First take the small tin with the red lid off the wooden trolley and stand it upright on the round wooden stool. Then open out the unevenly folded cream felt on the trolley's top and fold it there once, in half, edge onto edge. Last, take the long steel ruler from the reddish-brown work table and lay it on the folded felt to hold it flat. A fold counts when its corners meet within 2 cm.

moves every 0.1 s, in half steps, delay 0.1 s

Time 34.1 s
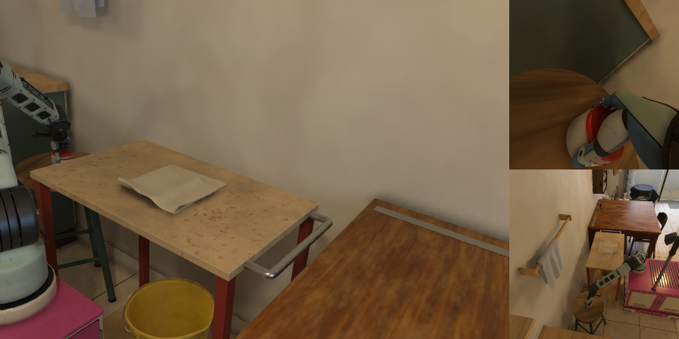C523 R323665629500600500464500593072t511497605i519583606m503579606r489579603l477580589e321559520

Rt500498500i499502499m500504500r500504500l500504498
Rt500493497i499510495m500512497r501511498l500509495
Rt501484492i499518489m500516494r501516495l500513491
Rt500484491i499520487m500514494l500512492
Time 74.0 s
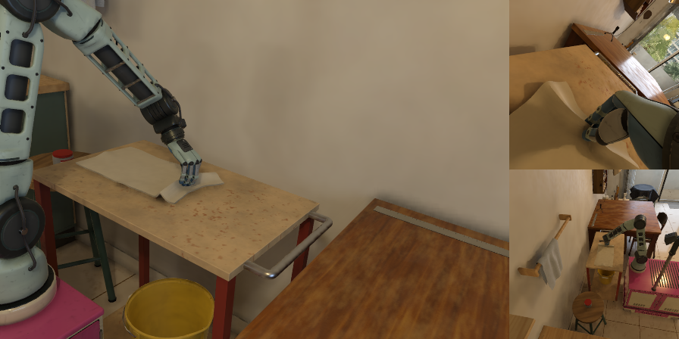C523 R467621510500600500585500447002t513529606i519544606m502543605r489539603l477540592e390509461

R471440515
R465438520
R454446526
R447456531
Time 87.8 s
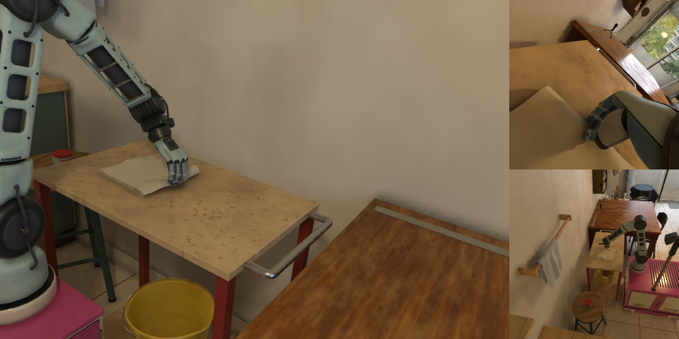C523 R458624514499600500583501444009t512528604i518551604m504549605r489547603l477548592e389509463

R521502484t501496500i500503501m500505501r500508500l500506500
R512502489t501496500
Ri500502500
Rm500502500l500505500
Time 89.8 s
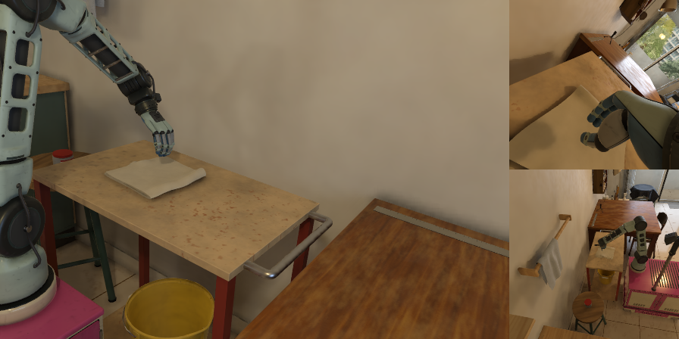C523 R443611534500600500583500444018t513524605i518554605m504555605r489555603l477557592e386509465

R479504500
R462510502
R448516503
R439520503
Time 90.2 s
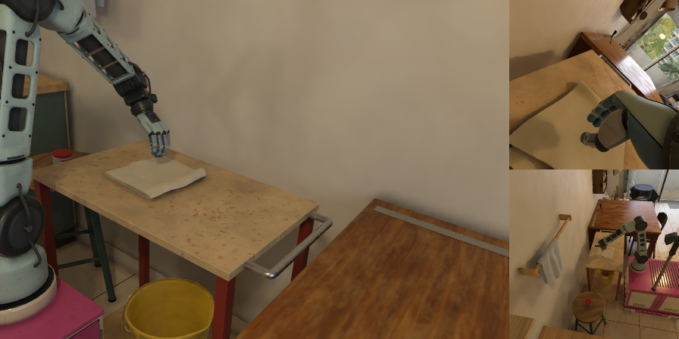C523 R440612535500600500583500444018t513524605i518554605m504555605r489555603l477557592e385509465

R444520504
R459522502
R476524500
R487524500
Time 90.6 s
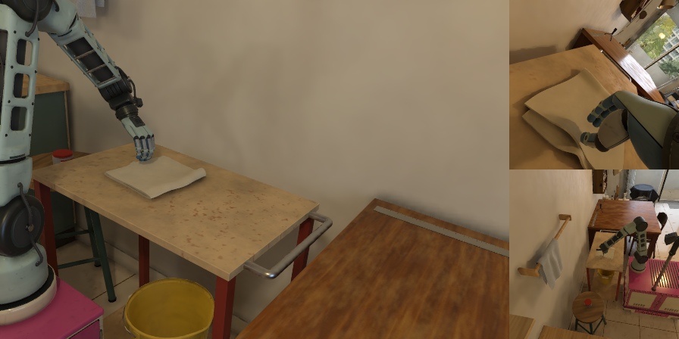C523 R428617536500600500583500444018t513524605i518554605m504555605r489555603l477557592e383510467

R496522499
R498520499
R500512497
hold
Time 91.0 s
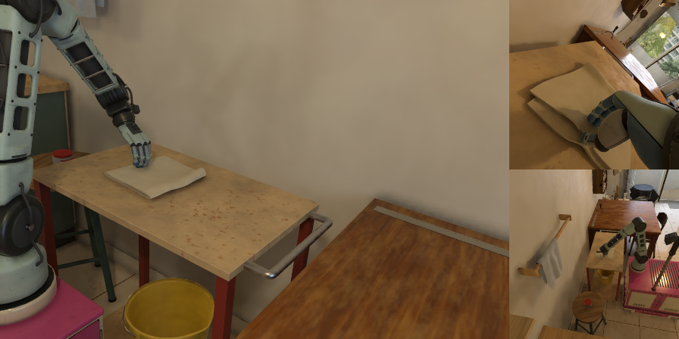C523 R427622536500600500583500444018t513524605i518554605m504555605r489555603l477557592e384510470

Rt499500500
Ri500501500
R500500500
R500504500
R498508499
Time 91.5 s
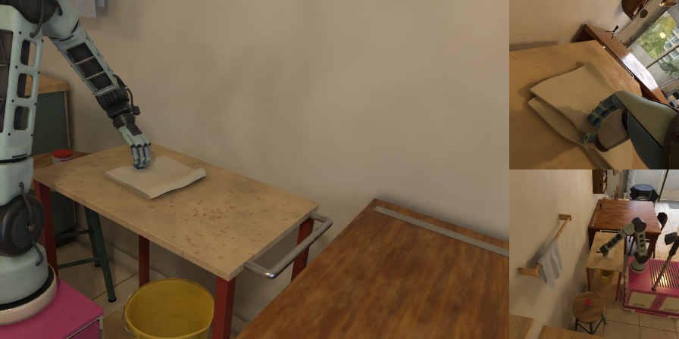C523 R427623536500600500583500444018t513524604i518554605m504554605r489555603l477557592e384511470

R498498499i500501501
hold
Ri500502501
Rt500501500m499501500
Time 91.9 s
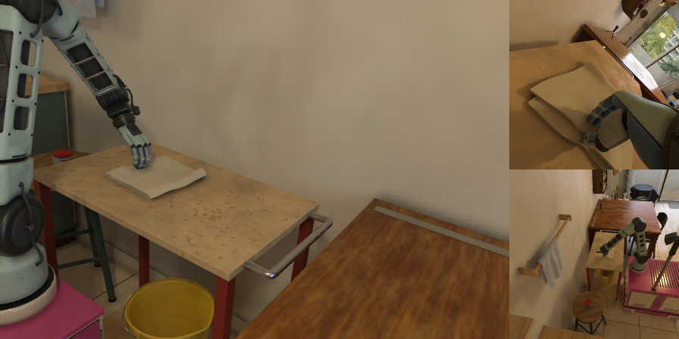C523 R427623536500600500583500444018t512524604i518554606m504554605r489555603l477557592e384511471

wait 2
R498498499i500502500
R500486497
R503470497m500500501
R518458497t500499500
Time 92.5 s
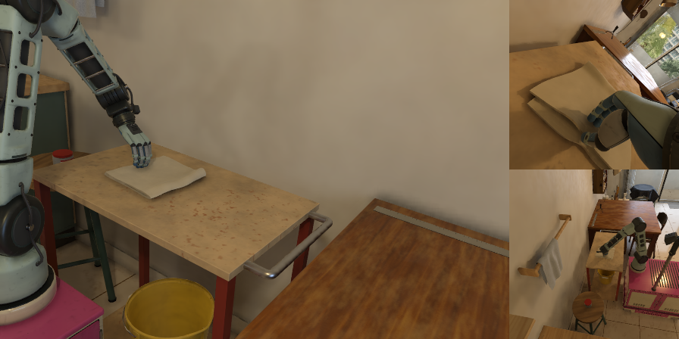C523 R427622536500600500583500444018t513525604i518555605m503555605r489555603l477557592e383510470

R536452494i500499500m501499500
R552458492
R555470491
R546480492
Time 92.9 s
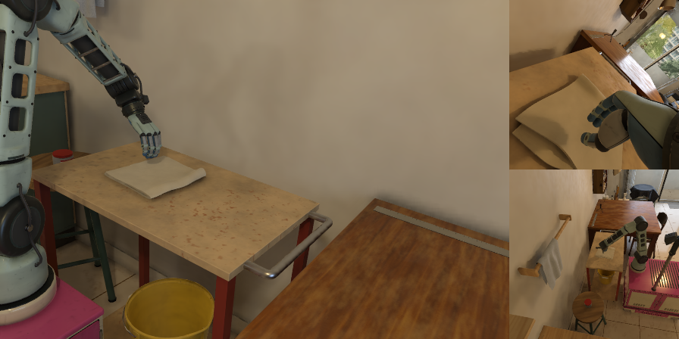C523 R436613535499600500583500444018t512524605i518555606m503555605r489555603l477557592e384509465

R531486495
R517492496
hold
hold
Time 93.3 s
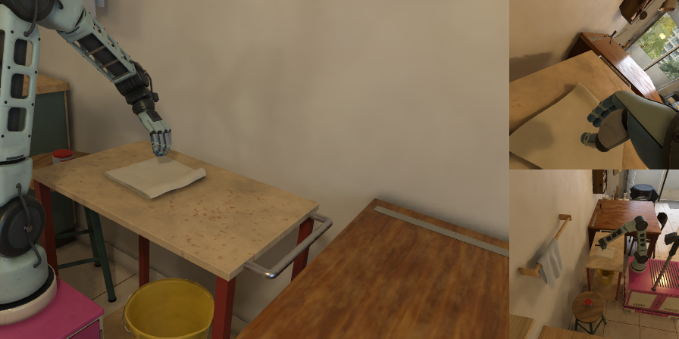C523 R442611534499600500583500444018t512524605i518555606m504555605r489555603l477557592e385509464

hold
R493504518497500492500t500492500i500508500m500508500r500509500l500508500
R487510536492500485500t500484500i500516500m500516500r500513500l500514500
R483516548487500481500
R481518550487500478500r500510499l501507500
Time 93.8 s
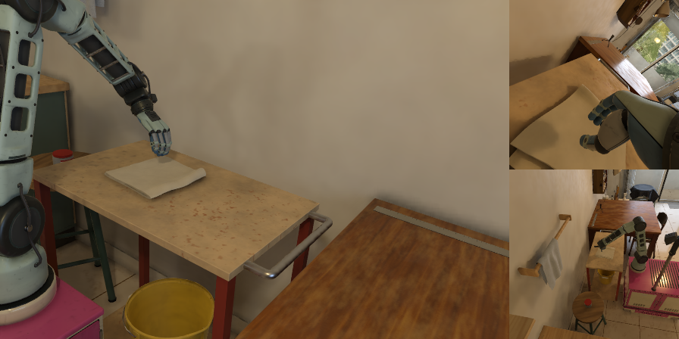C523 R441612538505600497583494444032t512517605i518562606m504562606r489562603l477564592e385510469

R482522545488500480500l500504500
R487524536490500484500
R492528522r500501500
R496526507
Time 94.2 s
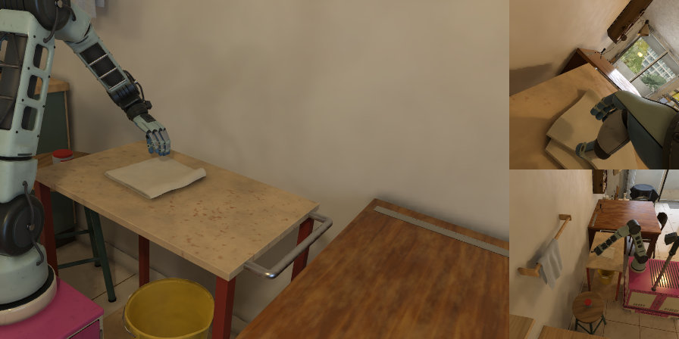C523 R438617547519597487581477446050t512508605i518571606m504570605r489571602l477573592e385515484

R498514499500500500500
hold
hold
hold
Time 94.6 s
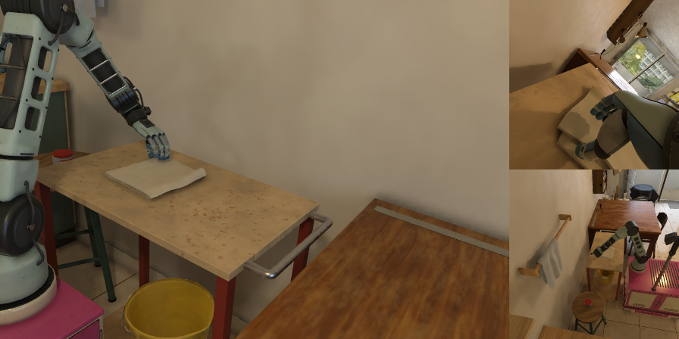C523 R438621548520597487581476446050t512508604i518571606m504570605r489571602l477573592e385517488

R498498499
hold
R503502497
R504506495
R503506497
R501506498
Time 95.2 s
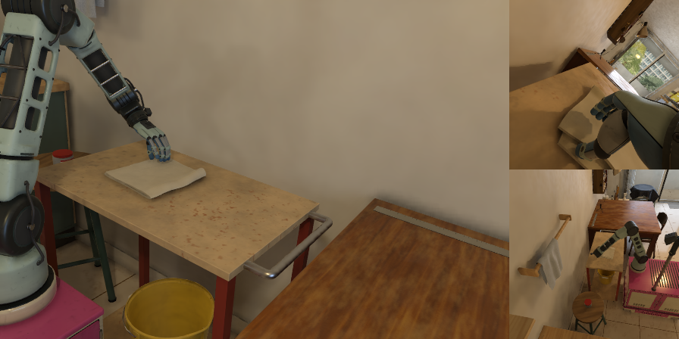C523 R438622548520597486581476446050t512508604i518571606m504570605r489571602l477573592e386517488

R500508497
R498498499
Rt501501500
hold
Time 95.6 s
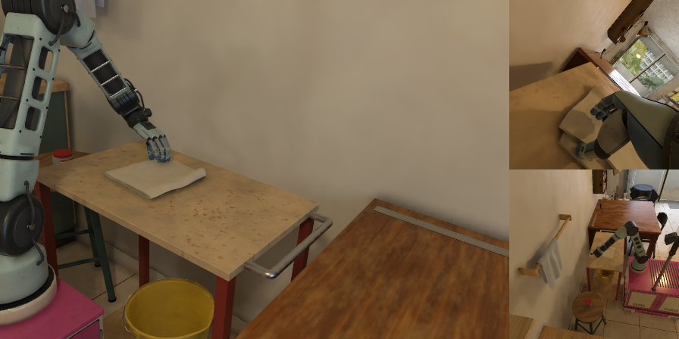C523 R438622548519597487581476446050t512508604i518571606m504570605r489571602l477573592e386517488

hold
R500498497
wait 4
R500500500
R503500503
R505500507
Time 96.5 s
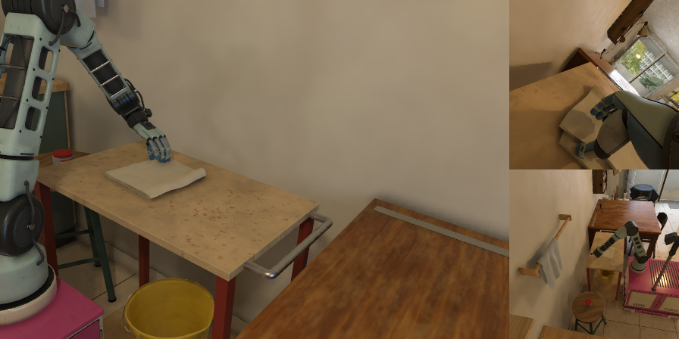C523 R438622548520597487581476446050t512508604i518571606m504570605r489571602l477573592e386517489

R505500507
R505500507
R505500507t502499501
R505500507
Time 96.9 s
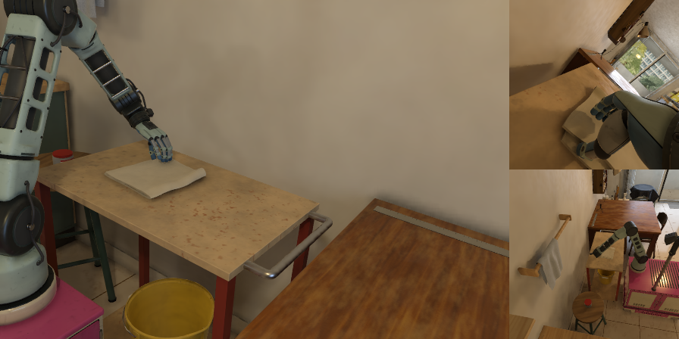C523 R439622549520597487581476446049t512509604i518571606m504570605r489571602l477573592e386518490

R505500507
R503500505t502498500
hold
Rt503498500
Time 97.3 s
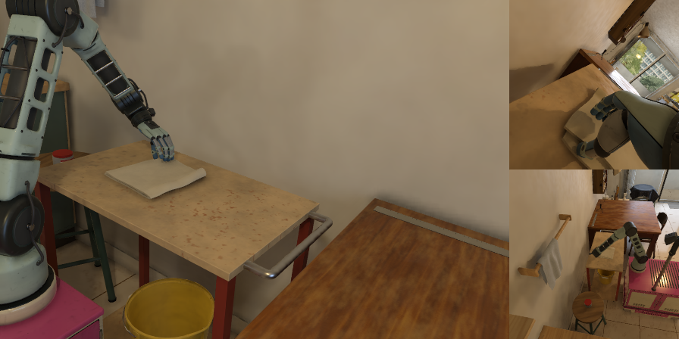C523 R441622551519597487581476446049t512509605i518571606m504570605r489571602l477573592e387518491

Rt503497500
hold
R498490499t503497500
R500474497
R503460484503500503500
R507454464508500512500t499501500
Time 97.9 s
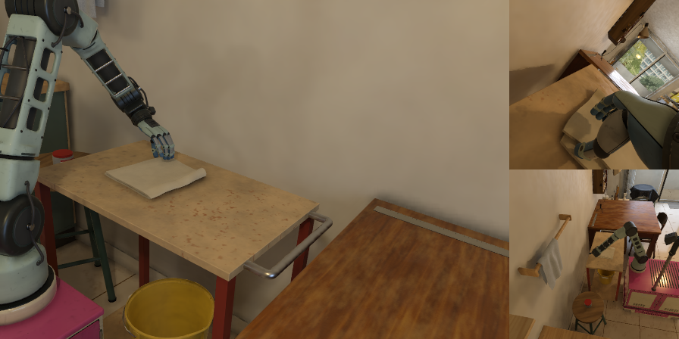C523 R441620551520597487581476446051t514507605i518571606m504570605r489571602l477573592e386518490

R513460445513500519500t498501500
R516470435516500521500
R514480441513500519500t499501500
R511484454510500516500
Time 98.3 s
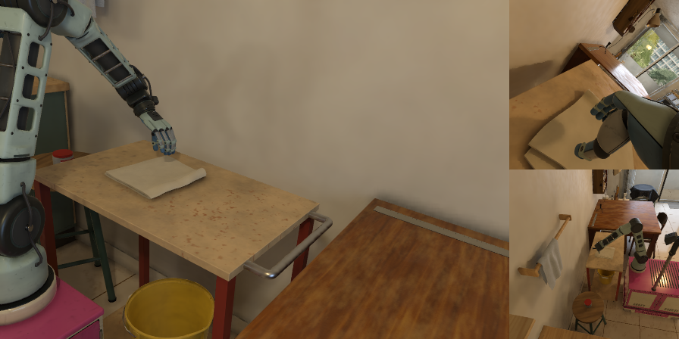C523 R443613541508600495583490444051t513507605i518571606m504570605r489571602l477573592e386512474

R505490473505500510500
hold
hold
hold
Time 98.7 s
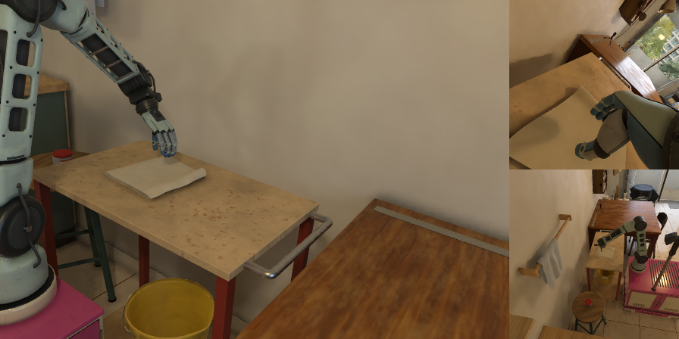C523 R444611535501600500583499444050t513508605i518571606m504570605r489571602l477573592e386510466

Rt500499500i500501500m500499500
Rt500495500i499506500m500488495r500493499l501498500
Rt500489500i497513500m501472480r501474488l503482499
R498498499t500485499i496516499m501469466r502466472l506463485
Rt500486498i496512498m501480464r502471462l505463466
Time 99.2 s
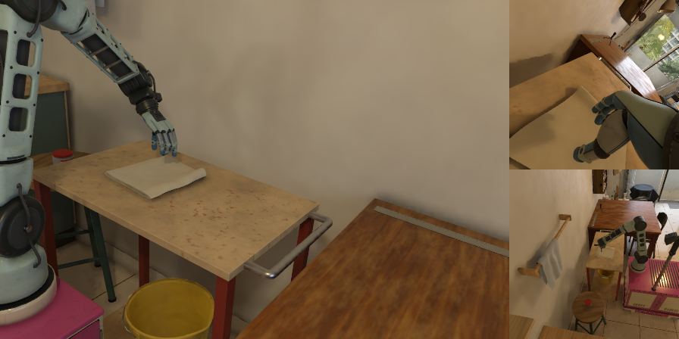C523 R444611535501600499583499444052t513500605i516580606m505550593r490554596l479562592e386510466

Ri498506498m500493478r501487466l501479461
Ri499502499m501499491r501497481l501495475
Rm500499497l501502489
Rr500500498l500501497
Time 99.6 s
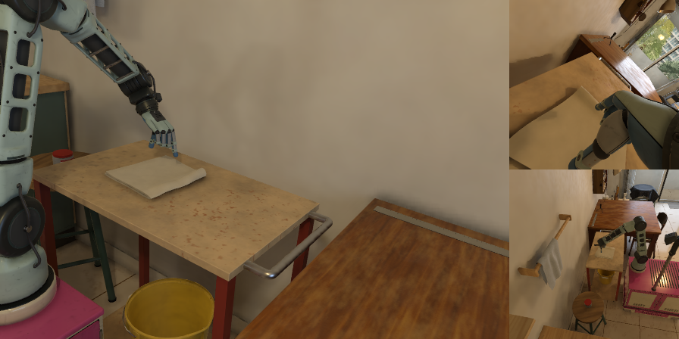C523 R444611535501600499583499444060t513489603i513587605m505537564r492534557l482532553e386510466

Rm500500498r500500498l500501498
R510496495500496500500t500509500i499493498
R528494492500490500500t500514496i499488491
R551492486500484500500t500516489i500488490
R575490483500476500500t500513488i500491489
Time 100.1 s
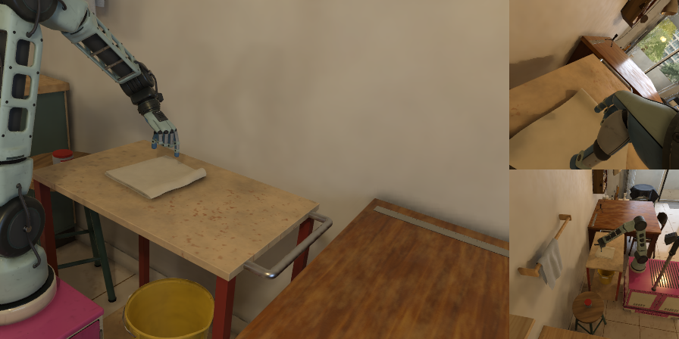C523 R447610534500600499585499447048t513497603i512578604m505537562r492534555l482533551e386509465

R589488479500472500500t500504499i501498500l501500499
R596486477501470498500t500500499i500498497
R600486475501468498500t500502499i500499500
R599486477500468500500t500507496i501494497m500500498r500500499l500500499
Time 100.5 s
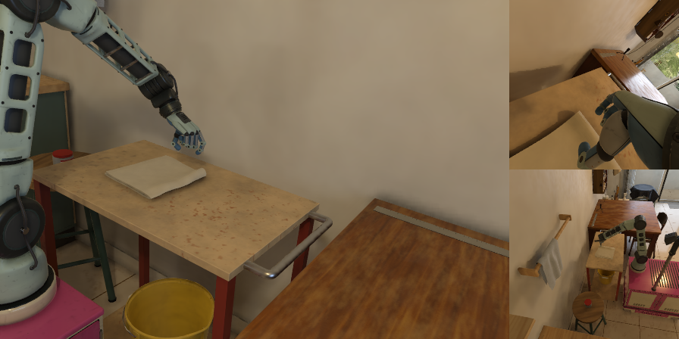C523 R465608530500600499594499465034t513507596i513571596m505537562r492534555l482533550e389509463

R602486476500468500500t500500498i500499497m500499500r500500501l500500501
R602486476501468498500t500500499i500500499m500500501l500500501
R599488477501468498500t500502499i500496497m500500499r500500499l500500499
R600486475501468498500t500500498i500501499m500500501r500501500l500500499
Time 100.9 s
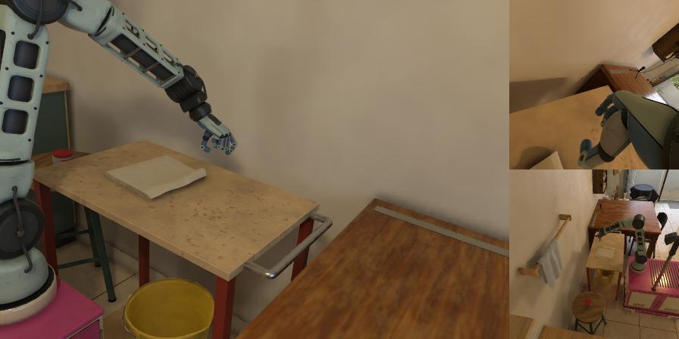C523 R487606525500600500599500488029t513510593i513568592m505536562r492534556l482533550e394510463

R598486478500470500500r500501500
R602486476500468500500m500500501r500500501l500500501
R600488475501468498500
R600486475501468498500
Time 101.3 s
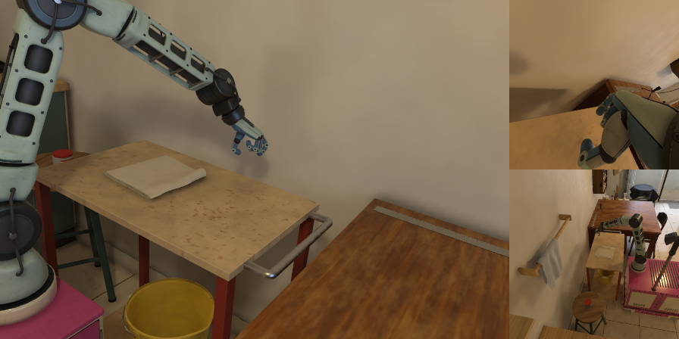C523 R509604520500600499599500512029t513511591i513568591m505536563r492534555l482533550e404512464

R600486475500468500500
R597486475500468500500
R600488475501468498500
R598490478501468498500
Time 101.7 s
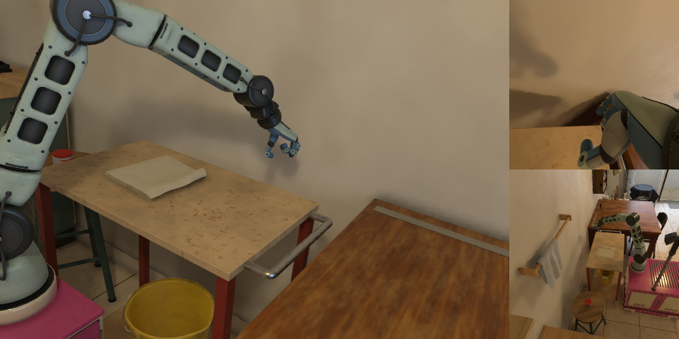C523 R531601515500600500594500535030t513510591i513568591m505537562r492534556l482533550e421517460

R599492477500468500500
R598498478500468500500
R599504477500468497500
R596512480498472496500
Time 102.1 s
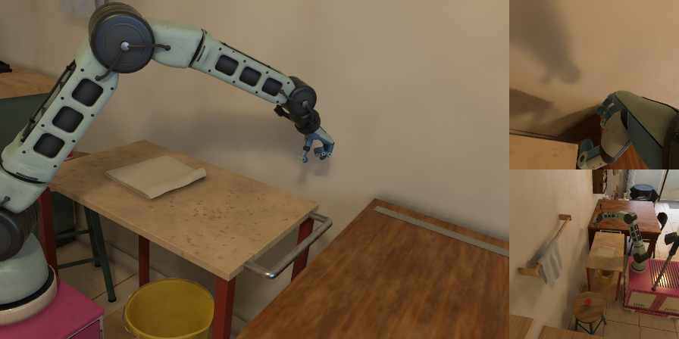C523 R553600510500600500582500557030t513510591i513568591m505537562r492534556l482533550e442527452

R595518481497474495500
R591526483495478493500
R591532480494482492500
R591540483494482492500
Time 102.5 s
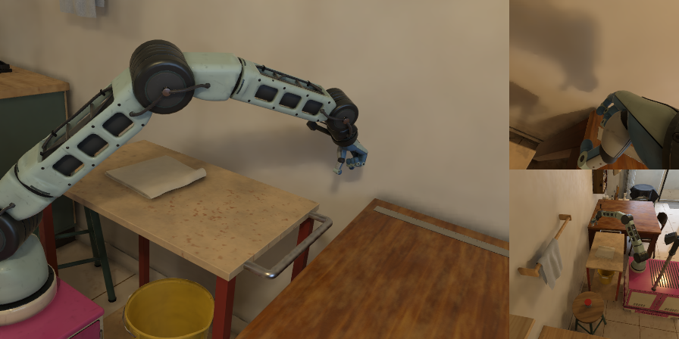C523 R575604506503600497570500572030t513510591i513568591m505537562r492534556l482533550e461543447

R585540486494482492500
R581540488495484493500
R570536489495486493500
R552528489497490495500
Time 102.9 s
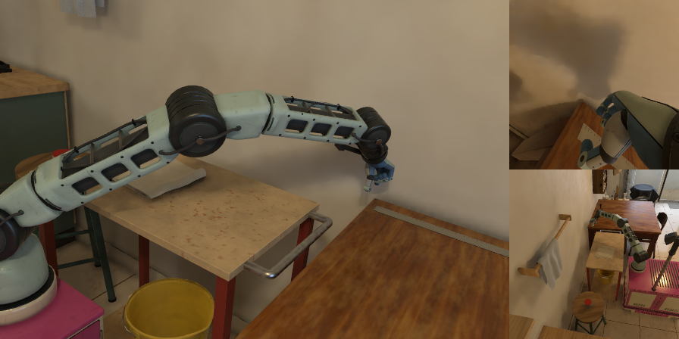C523 R594613502509599494560500580030t513510591i513568591m505537562r492534556l482533550e478565450

R528510495498494496500
R510502498
hold
hold
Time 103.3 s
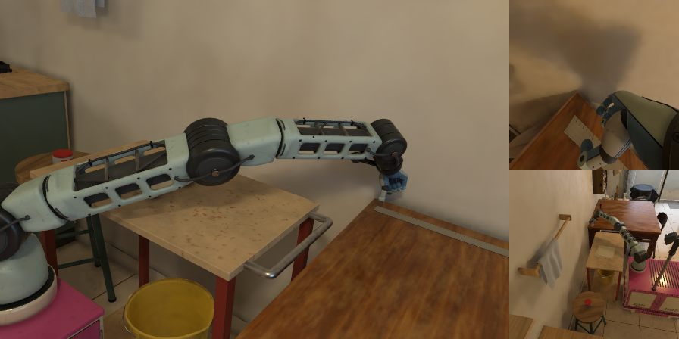C523 R602618501512599492555500583030t513510591i513569591m505537562r492534556l482533550e484579454

hold
hold
R497494500
hold
hold
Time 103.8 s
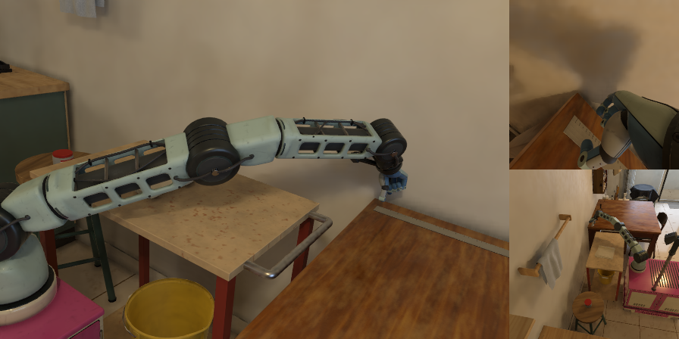C523 R602617501512599492556500583030t513510591i513569591m505537562r492534556l482533550e484578454

hold
R500514500
R504532501
R504540501
R504532501
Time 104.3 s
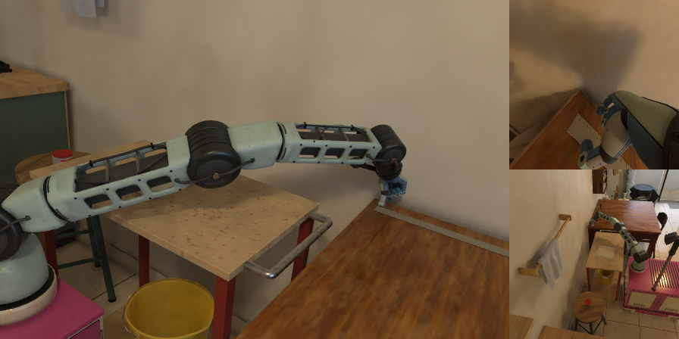C523 R603622501512599492556500583030t513510591i513569591m505537562r492534556l482533550e485580454

R503520500
hold
R497496500
hold
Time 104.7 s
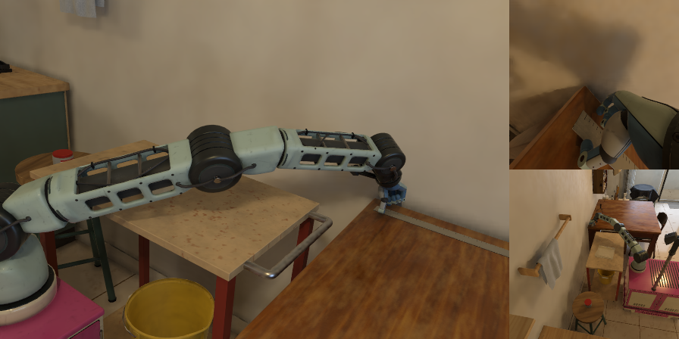C523 R604626501512599492556500583030t513510591i513569591m505537562r492534556l482533550e486582454

hold
R498500499
R498504499
R497508500
R497508500
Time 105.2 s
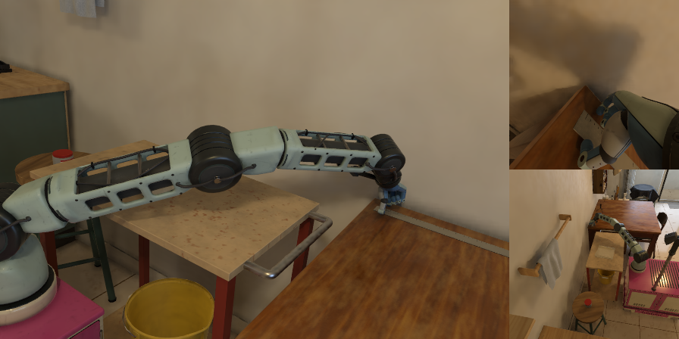C523 R604627501512599492556500583030t513510591i513569591m505537562r492534556l482533550e486582453

R497496500
Ri500500501
hold
hold
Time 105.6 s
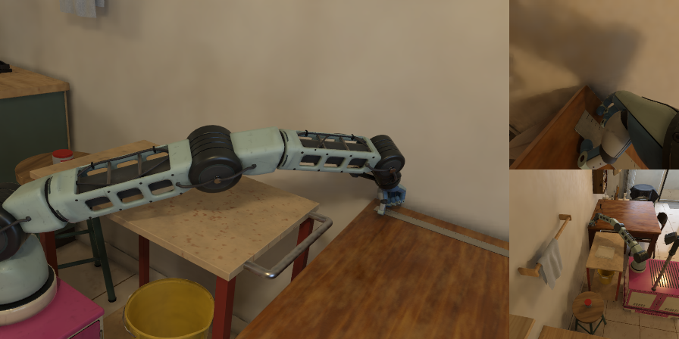C523 R604628501512599493556499583030t513510591i513569591m505537562r492534556l482533550e486582453

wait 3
R497498497
R495498496499500502500t500501500i500498500
R495498496t500505500i500495500
hold
Rt501505500i501495500
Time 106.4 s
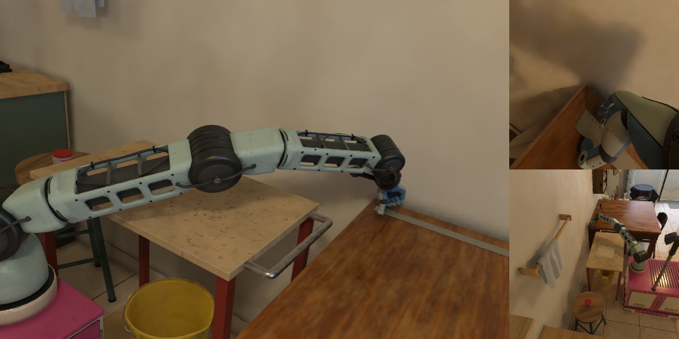C523 R604628501511599492556500583026t513513591i513566591m505537562r492534556l482533550e486582453

Ri501495501
hold
Rt500502500i500495501
Ri500495500
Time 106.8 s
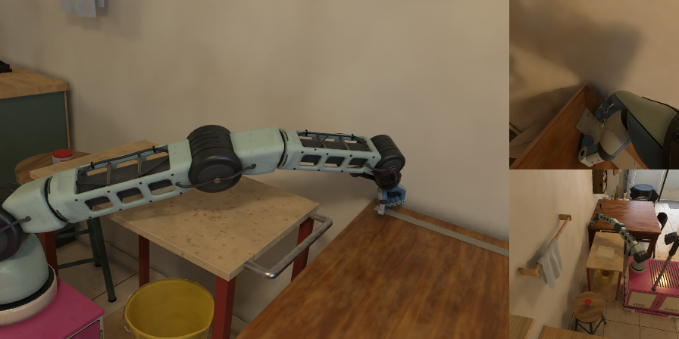C523 R604628501511599492556500583020t514516591i514561592m505537562r492534556l482533550e486582453

Rt500502500i500495500
Rt500500499i501498499r500500499
Rt500503498i501496498m500500498r500500497l500500498
Rt500503499m500500497l501500498
Rt500504499i501494499
Rm500500497r500500498l501500498
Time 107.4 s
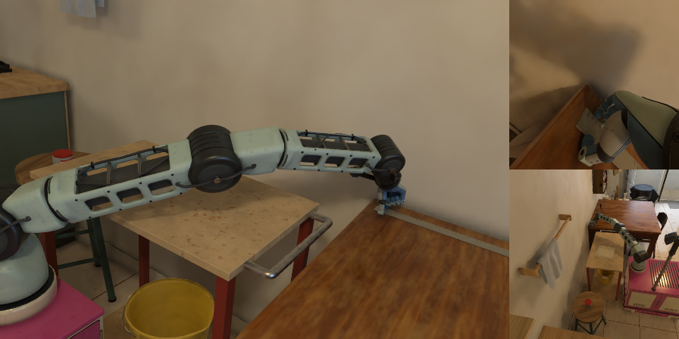C523 R604628501511599492556500583019t514517591i514560591m505537561r492534554l482533549e486582453

Rm500500497r500500498
R496498499t500504499r500500498l500500498
R488494505t500508498i501491497m500500497r500500498l500500498
R477490512t500510497i501488496r500500498
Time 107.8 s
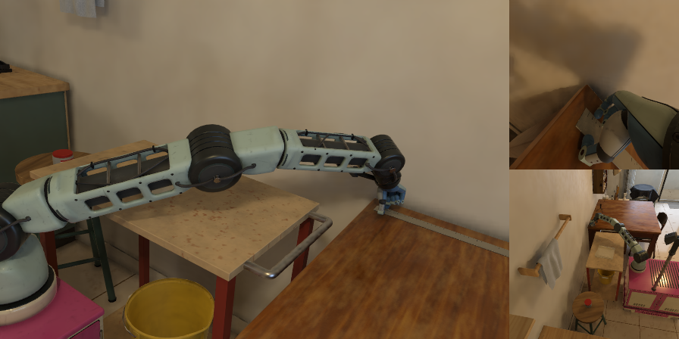C523 R603628501511599492556500583019t514517591i514560592m505537557r492534551l482533547e486582453

R463488521m500500498r500500498l500500498
R451488529t501511496i502488495m500500498r500501498l500501498
R442492537
R441494539m500501498
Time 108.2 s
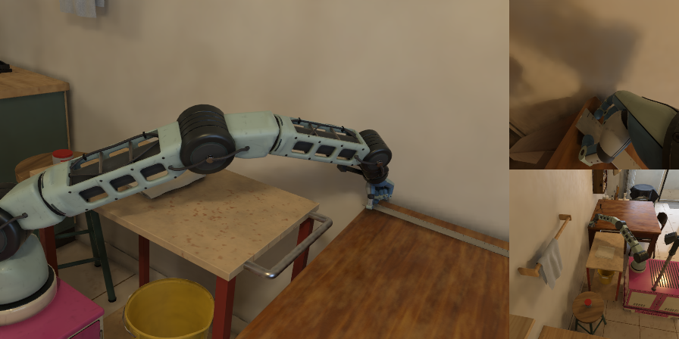C523 R597627505511599492556500583019t514517591i514560592m505537555r492534549l482533544e481571452

R442496537
R440496536r499501499l500501499
R440494536
R439494537
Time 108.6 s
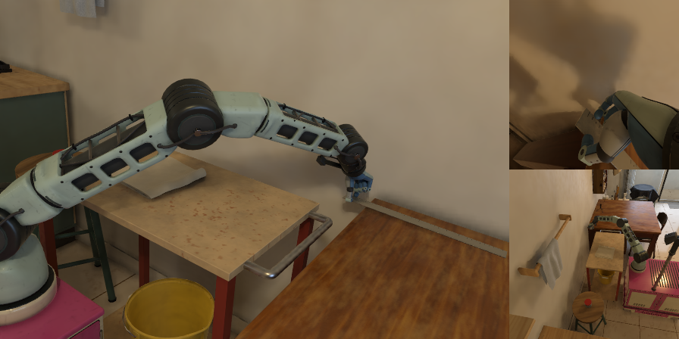C523 R583627514511599492556500583020t514517591i514560592m505538553r492535548l482534543e474559452

R441496539
R442496537
R449500532
R458502525
